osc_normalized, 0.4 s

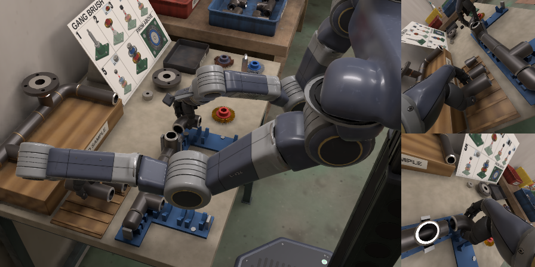R 456 -97 64, -2 0 -100, 72 -69 -2, 31, tips 15 24 124, 24 69 125, 6 70 125, -10 43 56, -22 42 51. L 597 213 61, 0 0 -100, -1 100 0, 32, tips 15 -23 124, 24 -71 125, 7 -71 125, -10 -43 56, -22 -41 51. Base. Camera 145 749 880, 21 -69 -69, -95 -32 2

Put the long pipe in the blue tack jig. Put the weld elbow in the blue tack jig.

[-0.010, 0.020, -0.067, 0.000, 0.000, 0.000, 0.67, 0.000, 0.000, 0.000, 0.000, 0.000, 0.000, 0.000, 0.000, 0.000, 0.000, 0.000, 0.000, 0.000, 0.000, 0.000, 0.000, 0.000, 0.000, 0.000, 0.000, 0.000, 0.64, 0.000, 0.000, 0.000, 0.000, 0.000, 0.000, 0.000, 0.000, 0.000, 0.000, 0.000, 0.000, 0.000, 0.000, 0.000, 0.000, 0.000, 0.000]
